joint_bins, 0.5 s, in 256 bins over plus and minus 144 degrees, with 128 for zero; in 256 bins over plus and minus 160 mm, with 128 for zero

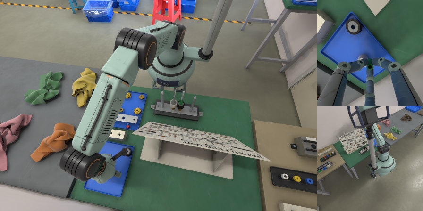R joints 13 45 56 3 68 -30, 613 -144 835, 0 0 -100, 96 28 0, 11, tips 0 -14 146, 12 7 147, -12 7 146. Torso joints 155. Base. Camera 626 71 1484, -47 -11 -88, -18 98 -3

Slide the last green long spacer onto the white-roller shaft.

132 112 147 129 125 115 0 128 130 127 126 127 127 130 127 127 128 128 128 128
